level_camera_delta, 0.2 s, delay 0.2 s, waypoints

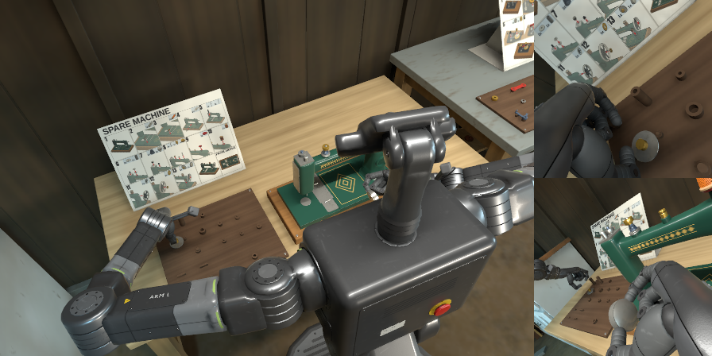R 214 860 668, -82 28 -49, -54 -11 84, 20, tips 16 23 107, 17 69 108, 7 45 63, -10 42 56, -22 41 51. L -372 978 663, 0 100 0, 37 0 -93, 15, tips 17 -26 106, 17 -69 107, 6 -43 74, -10 -40 66, -21 -39 60. Base. Camera 1036, -6 75 66, 100 8 0

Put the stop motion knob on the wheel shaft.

R570490530483509514486t501508497i502490496m500499501r500500500l500500500 L500500500500501501499t500500500i499500500m500500500r500500499l500500499 B500500500
